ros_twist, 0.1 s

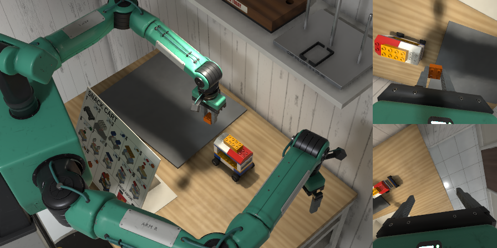R 655 -413 321, 0 0 -100, 0 -100 0, 110. L 605 58 174, 0 1 -100, -42 91 1, 31. Base. Camera 116 -1002 1580, 22 59 -78, 90 -42 -6

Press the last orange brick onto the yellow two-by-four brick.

right_twist: {linear: {x: 0.000, y: 0.000, z: 0.000}, angular: {x: 0.00, y: 0.00, z: 0.00}}
right_gripper: {position: 0.110}
left_twist: {linear: {x: 0.063, y: -0.195, z: 0.072}, angular: {x: -0.04, y: -0.03, z: -0.19}}
left_gripper: {position: 0.001}
cmd_vel: {linear: {x: 0.000, y: 0.000}, angular: {z: 0.00}}
